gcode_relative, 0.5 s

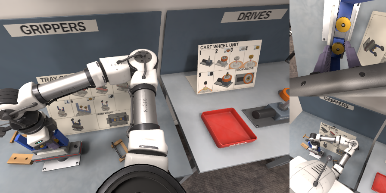R 481 321 143, 0 0 -100, 87 48 0, 30. Base. Camera 249 -5 624, 67 -5 -74, -7 -100 0

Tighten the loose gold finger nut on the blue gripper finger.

G91 G1 X0.1 Y0.1 Z-0.9 A-0.2 B0.0 C18.7 S0.2
